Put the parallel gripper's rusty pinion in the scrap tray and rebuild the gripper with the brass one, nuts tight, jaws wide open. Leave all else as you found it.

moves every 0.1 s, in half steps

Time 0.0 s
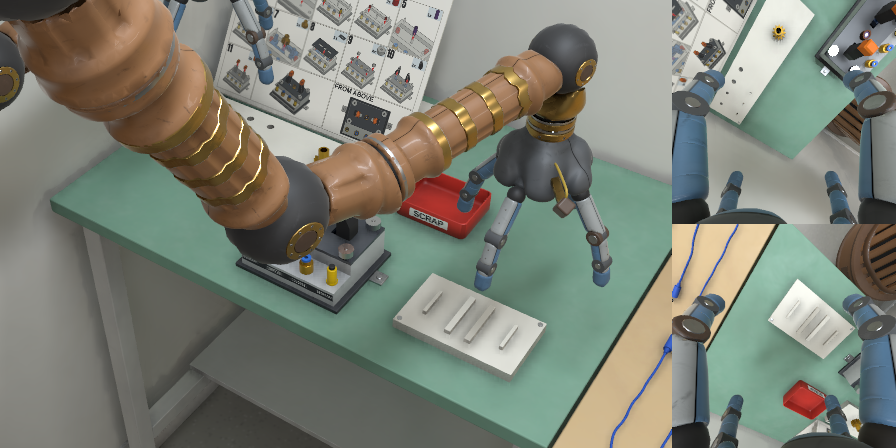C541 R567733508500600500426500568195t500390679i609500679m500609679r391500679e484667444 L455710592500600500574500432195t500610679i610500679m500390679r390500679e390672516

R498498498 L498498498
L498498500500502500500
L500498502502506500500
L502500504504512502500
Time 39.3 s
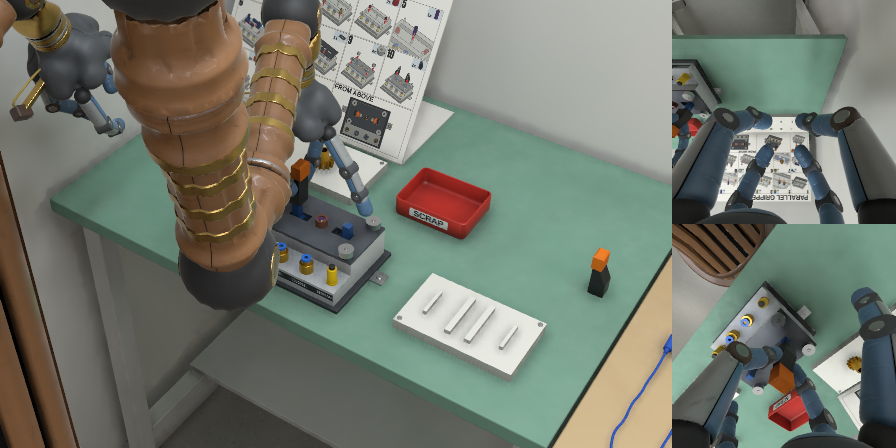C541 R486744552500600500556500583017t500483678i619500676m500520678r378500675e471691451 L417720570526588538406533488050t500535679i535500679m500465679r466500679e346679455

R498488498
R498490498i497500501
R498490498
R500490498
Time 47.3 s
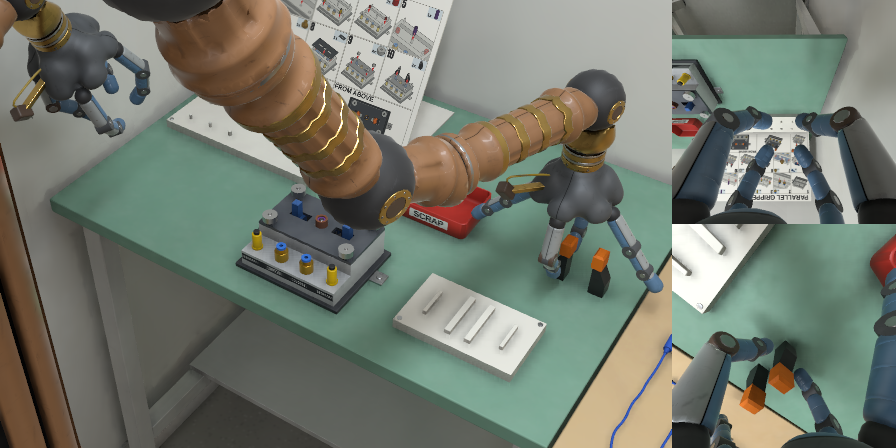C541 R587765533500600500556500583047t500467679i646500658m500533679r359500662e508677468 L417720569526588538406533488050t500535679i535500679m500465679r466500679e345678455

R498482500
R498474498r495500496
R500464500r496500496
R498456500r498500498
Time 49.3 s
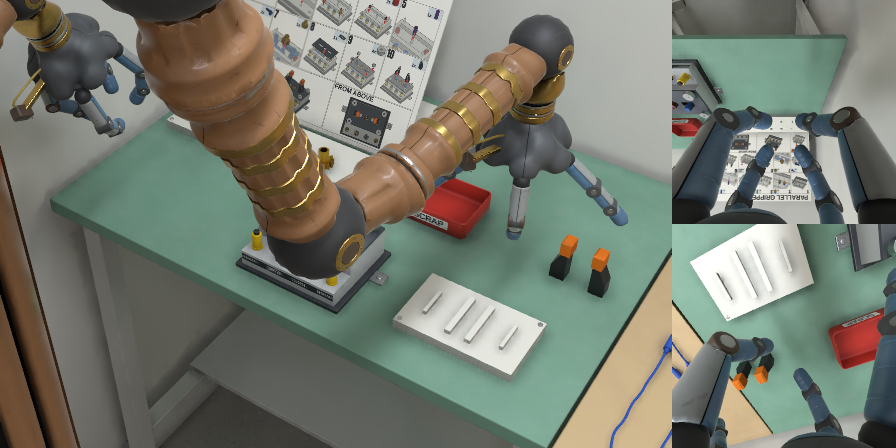C541 R565744532500600500518500598047t500467679i646500657m500533679r354500657e493686457 L417720569526588538406533488050t500535679i535500679m500465679r466500679e345678455

R438492496498468502500
R442496497500468500500
R440500496500468500500
R440502494500470502500
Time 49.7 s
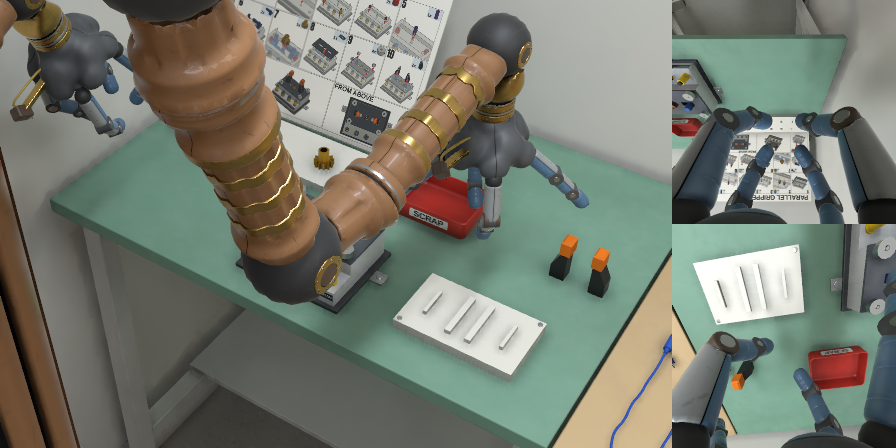C541 R551743532501600500493500600047t500467679i646500657m500533679r354500657e487689451 L417720570526588538406533488050t500535679i535500679m500465679r466500679e345678455

R442502497500470502500
R442504495500468502500
R442502495500468500500
R442500495500468500500
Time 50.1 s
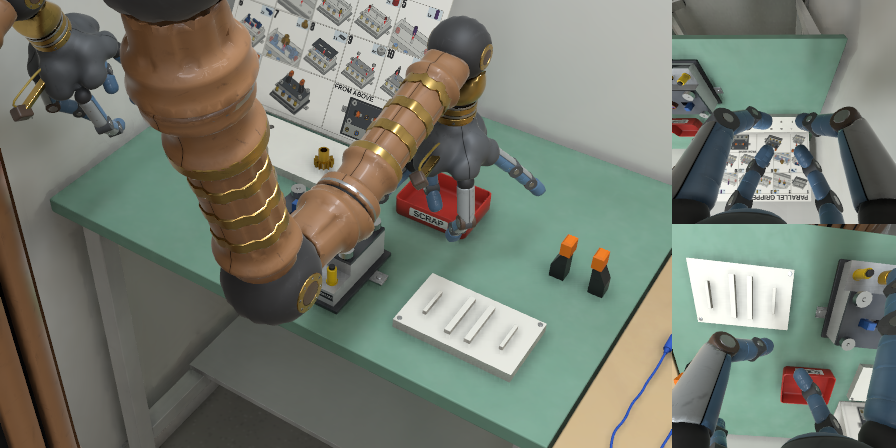C541 R539744531500600500469500595047t500467679i646500657m500533679r354500657e482691445 L417720570526588538406533488050t500535679i535500679m500465679r466500679e346678455

R440500494500468502500
R442500497500468502500
R442502495500470500500
R440502494500470500500
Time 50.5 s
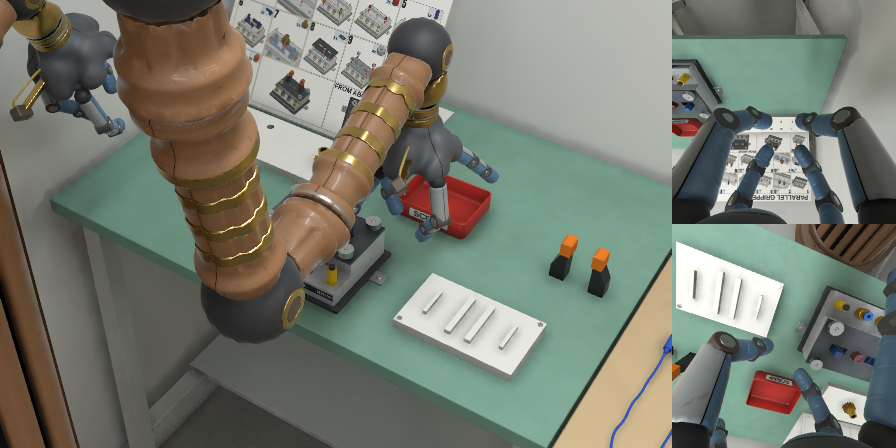C541 R528744531500600500449500586047t500467679i646500657m500533679r354500657e477693440 L417720569526588538406533488050t500535679i535500679m500465679r466500679e346678455

R440500494500468500500
R442500495500468502500
R442502495500468502500
R442504495500468500500
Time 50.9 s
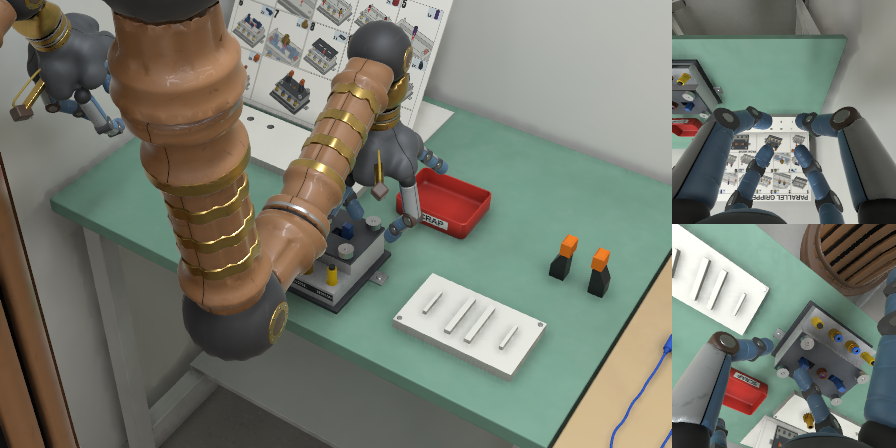C541 R513745530500600500427500569047t500467679i646500657m500533679r354500657e473694435 L417720570526588538406533488050t500535679i535500679m500465679r466500679e346678455

R450510493500474500500
R461520492500480500500
R476524496500488500500
R490524497
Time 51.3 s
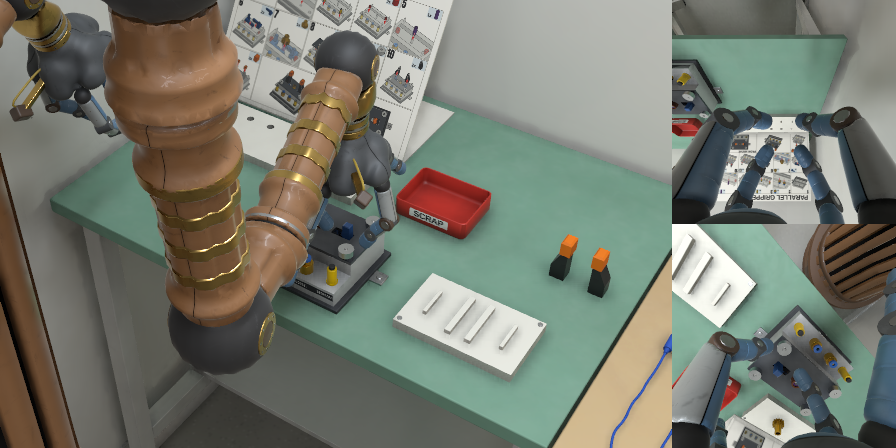C541 R504748529501600500417501556047t500467679i646500657m500533679r354500657e470694432 L417720570526588538406533488050t500535679i535500679m500465679r466500679e346679455

R500516498
R500504498
hold
hold
hold
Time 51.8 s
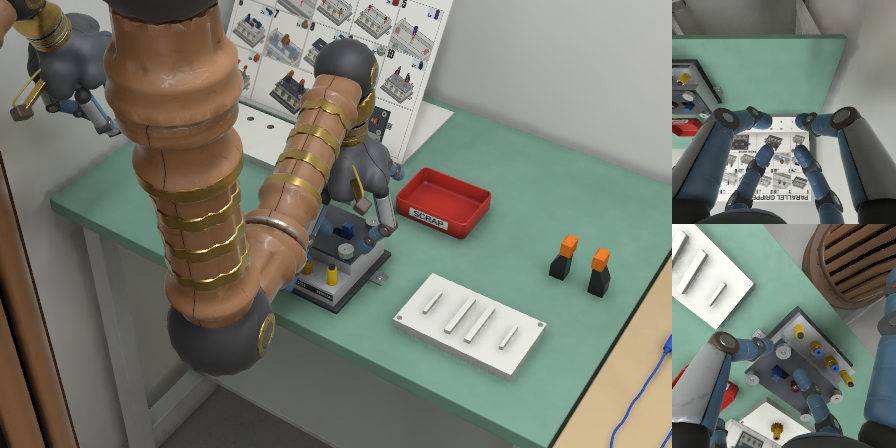C541 R504750529500600500417500556047t500467679i646500657m500533679r354500657e470694431 L417720570526588538406533488050t500535679i535500679m500465679r466500679e346679455

hold
hold
R502500498
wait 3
R498502498
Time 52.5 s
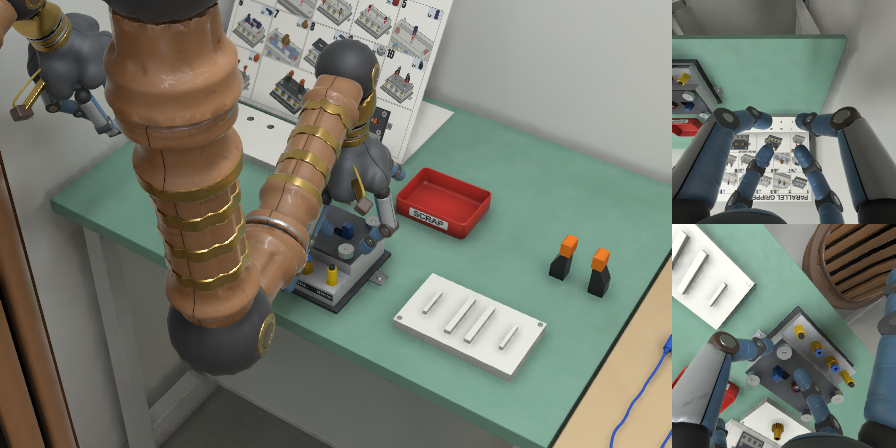C541 R505751529500600500417500556047t500467679i646500657m500533679r354500657e470694431 L417720570526588538406533488050t500535679i535500679m500465679r466500679e346679455

R498506496
R498510496
R500510496
R500510496
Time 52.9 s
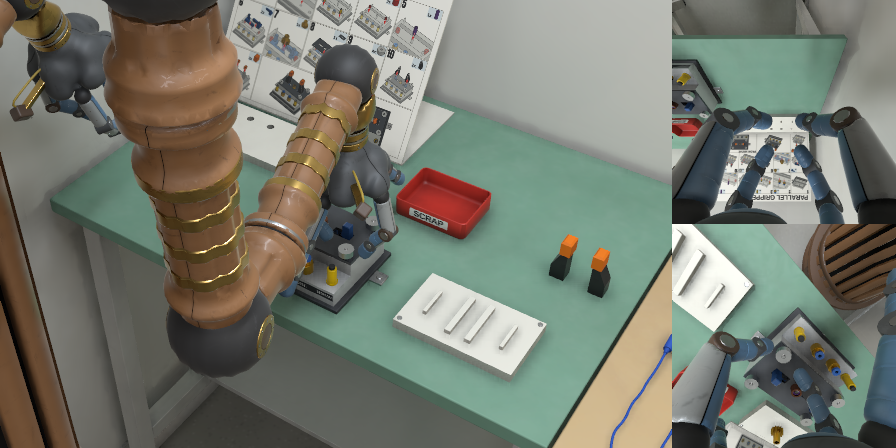C541 R504753528500600500417500556047t500467679i646500657m500533679r354500657e470694431 L417720570526588538406533488050t500535679i535500679m500465679r466500679e346679455

R500510496
R500508498
R500506498
R500506498
